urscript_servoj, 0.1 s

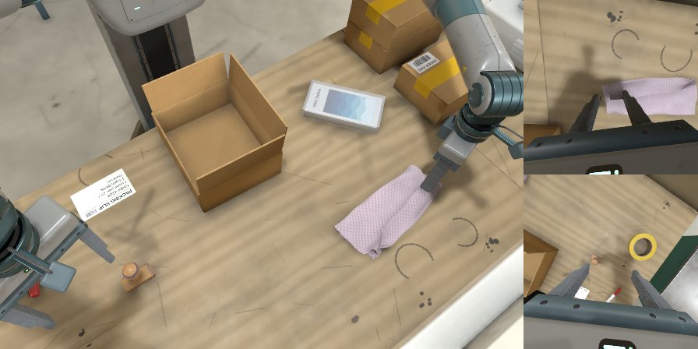R joints 121 53 -115 91 108 -90 14, 621 -399 241, 0 1 -100, 34 -94 -1, 100. L joints 80 34 -79 66 -98 89 45, 751 287 39, 1 -5 -100, 24 -97 5, 56. Torso joints 664. Camera 885 -258 809, -40 27 -88, 57 82 -1
servoj([2.1136, 0.9236, -2.0121, 1.5898, 1.8895, -1.5631, 0.2429]) # right
rq_move(55) # right
servoj([1.3939, 0.5867, -1.3827, 1.1570, -1.7074, 1.5530, 0.7938]) # left
rq_move(144) # left
set_torso([0.664])

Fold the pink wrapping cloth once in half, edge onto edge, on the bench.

servoj([1.3753, 0.5915, -1.3863, 1.1667, -1.7152, 1.5345, 0.7991]) # left
